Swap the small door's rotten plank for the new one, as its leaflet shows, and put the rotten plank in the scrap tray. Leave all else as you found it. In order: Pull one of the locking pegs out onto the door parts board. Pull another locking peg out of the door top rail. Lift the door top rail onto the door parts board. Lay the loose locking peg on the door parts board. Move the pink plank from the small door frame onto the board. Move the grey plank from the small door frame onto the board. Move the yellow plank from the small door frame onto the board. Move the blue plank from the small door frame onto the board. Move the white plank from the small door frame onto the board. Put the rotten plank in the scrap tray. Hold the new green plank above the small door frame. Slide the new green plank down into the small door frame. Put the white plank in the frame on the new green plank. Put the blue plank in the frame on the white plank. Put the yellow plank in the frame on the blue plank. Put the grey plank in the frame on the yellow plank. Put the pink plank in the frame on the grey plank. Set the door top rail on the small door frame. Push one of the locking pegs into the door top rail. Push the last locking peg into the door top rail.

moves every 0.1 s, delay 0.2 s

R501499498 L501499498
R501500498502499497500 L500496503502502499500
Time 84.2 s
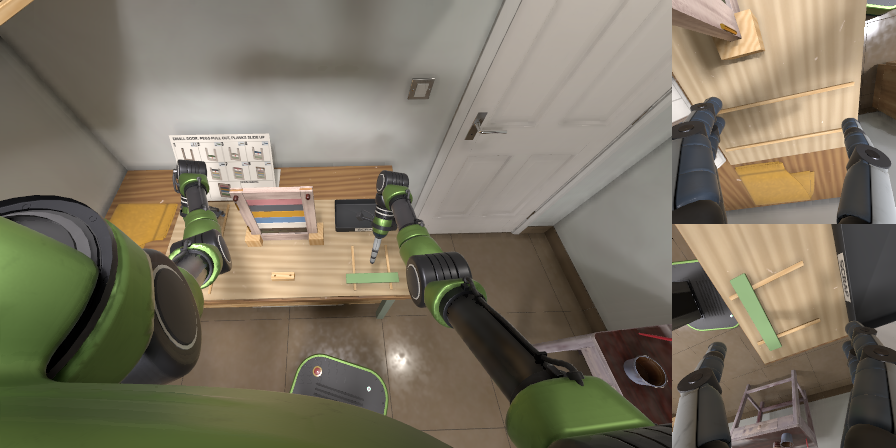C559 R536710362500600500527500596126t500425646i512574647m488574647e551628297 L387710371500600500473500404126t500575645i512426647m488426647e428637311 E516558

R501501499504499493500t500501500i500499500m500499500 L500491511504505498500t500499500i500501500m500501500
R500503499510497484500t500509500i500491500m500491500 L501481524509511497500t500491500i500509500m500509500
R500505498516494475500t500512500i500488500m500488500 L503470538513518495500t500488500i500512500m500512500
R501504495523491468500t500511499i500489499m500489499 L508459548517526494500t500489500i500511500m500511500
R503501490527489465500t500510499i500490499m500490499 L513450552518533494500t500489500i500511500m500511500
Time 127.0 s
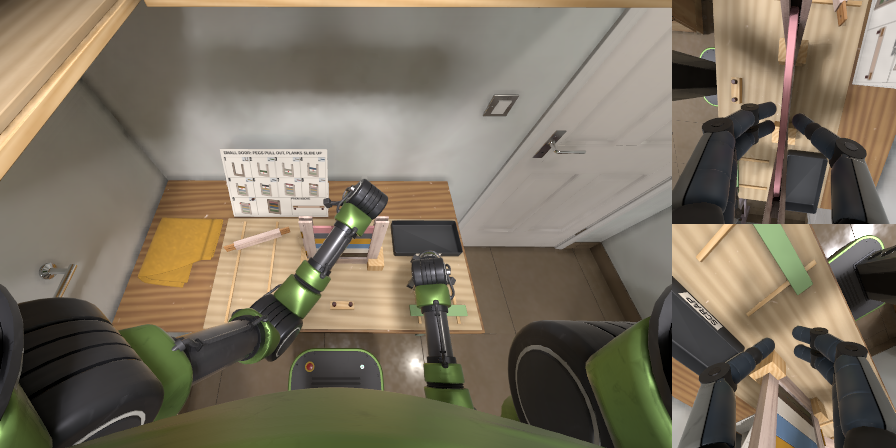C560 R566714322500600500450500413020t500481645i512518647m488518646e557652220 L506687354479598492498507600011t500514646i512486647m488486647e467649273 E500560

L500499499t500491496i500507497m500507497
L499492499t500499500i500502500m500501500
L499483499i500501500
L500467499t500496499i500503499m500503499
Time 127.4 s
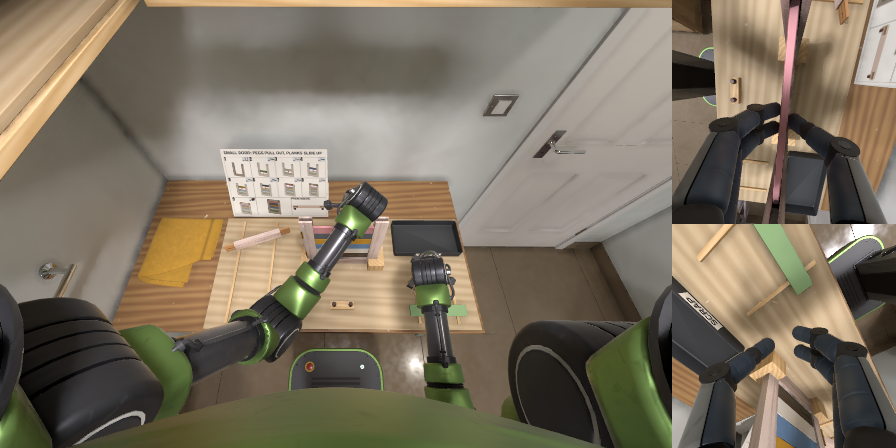C560 R566714322500600500450500413020t500481645i512518647m488518646e557652220 L506687354479598492498507600005t500511645i512489647m488489646e467649273 E500560

L500452498t500492496i500506497m500506497
L500438498t500494497i500504498m500504498
L499432497t500496498i500503499m500502499
L493435498500499500500t500496498i500504499m500503499
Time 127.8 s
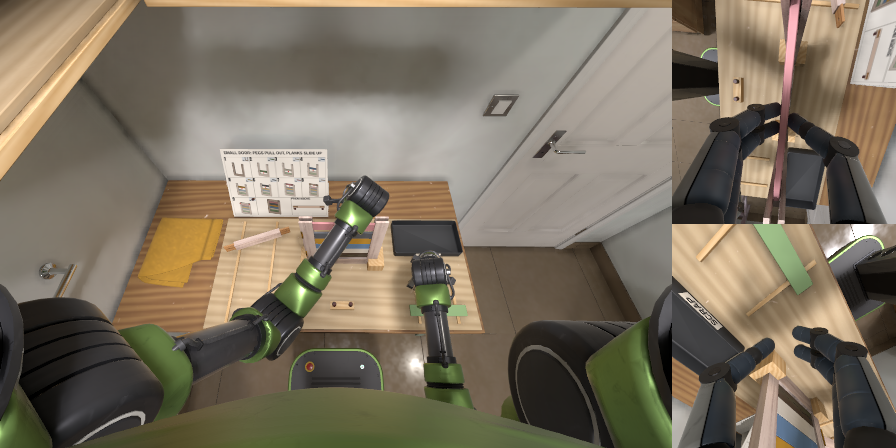C560 R566714322500600500450500413020t500481645i512518647m488518646e557652220 L506675354480598493498507600004t500511645i512490646m488490646e469648275 E500560

L483445500500498501500t500494497i500505498m500505498
L463461502500494501500t500493497i500506497
L443476503499491501500m500506498
L425488504499487500500t500491496i500507497
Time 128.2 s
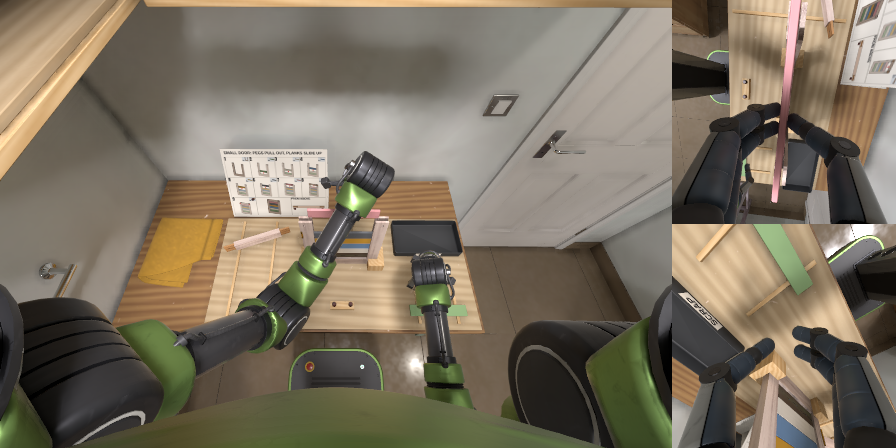C560 R566714322500600500450500413020t500481645i512518647m488518646e556652220 L504659354480598493497507600004t500511645i512490646m488490646e471646280 E500560

L416497505500485500500t500490496i500508497m500507497
L412502506500484500500m500508497
L412505506500484500500
L411505506500484501500
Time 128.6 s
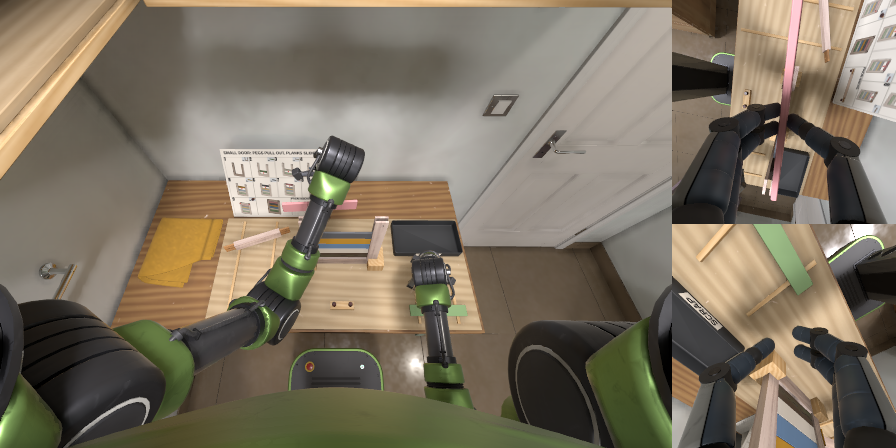C560 R566714322500600500450500413020t500481645i512518647m488518646e557652220 L479655355481598490482507598003t500510644i512490646m488490646e463648279 E500560

L410505507500485501500
L413514507500486501500
L419527507500487501500
L433547506
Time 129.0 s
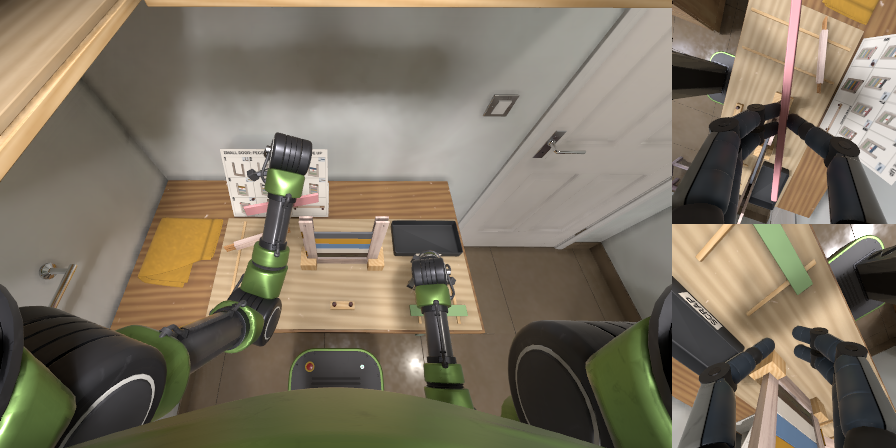C560 R566714322500600500450500413020t500481645i512518647m488518646e557652220 L456657357483598487468507594003t500510644i512490646m488490646e453650278 E500560

L447564505
L462578504
L473585503
L480588503501502500500
